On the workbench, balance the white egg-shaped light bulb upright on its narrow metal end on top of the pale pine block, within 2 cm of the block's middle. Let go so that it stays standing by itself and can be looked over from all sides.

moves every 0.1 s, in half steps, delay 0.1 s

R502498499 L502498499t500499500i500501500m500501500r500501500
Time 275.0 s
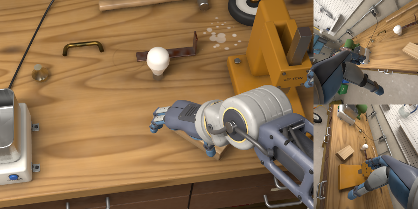C558 R587701383500600500420500560081t513490603i518589604m503589605r489590602e653651301 L515688353500600500580500440081t513510603i518411604m503411605r489410602e579633268

L500502506500502500500t500496501i500505501m500505500r500505500
L499508520500506500500i500505501
R499500498 L496516542500508500500t500496501m500501500r500505500
L494526566500510500500t500490502i500505501m500501500r500502500
L492534584500510500500t500498500i500501500m500502500
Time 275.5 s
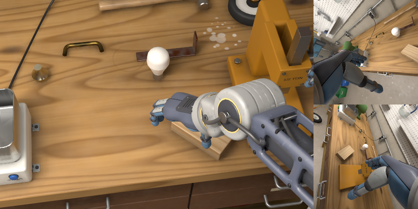C558 R587701383500600500420500560081t513490603i518589604m503589605r489590602e653651301 L514692362500600500576500435077t513505605i518417605m503414605r490416602e572632274

L491536594500512500500
L490538597502514499500
L489538600503514501500
L489538600501514502500
L491538599500516500500
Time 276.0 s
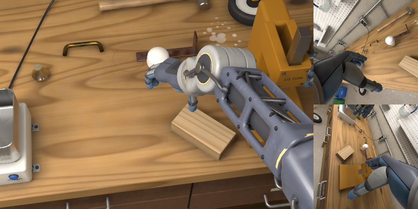C558 R587701383500600500420500560081t513490603i518589604m503589605r489590602e653651301 L511702389500600499568500427075t513504604i518417605m503417605r490416602e551634294

L490540597502516499500
L490540597503516501500
L490538597503516501500
L490538597500514500500
L490538597500514500500
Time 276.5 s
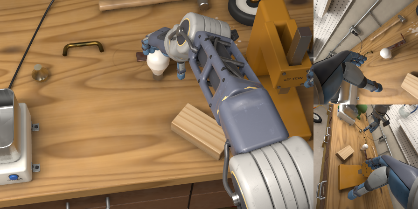C558 R587701383500600500420500560081t513490603i518589604m503589605r489590602e653651301 L508713415500600499557499418075t513504604i518417605m503417605r490416602e536645316

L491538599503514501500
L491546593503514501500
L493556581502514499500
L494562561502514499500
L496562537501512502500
